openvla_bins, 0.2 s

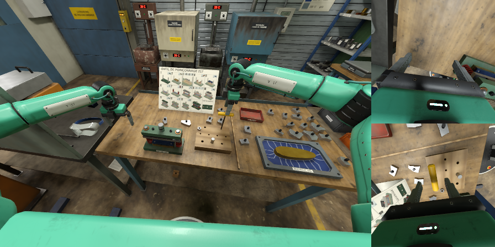R 222 -79 661, -1 70 72, -15 71 -69, 60. L -361 0 697, 1 70 72, 100 -2 1, 110. Base. Head 3 46. Camera 617, 0 -70 -72

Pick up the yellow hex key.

128 142 140 127 128 128 138 128 128 128 128 128 128 255 128 128 128 128 128
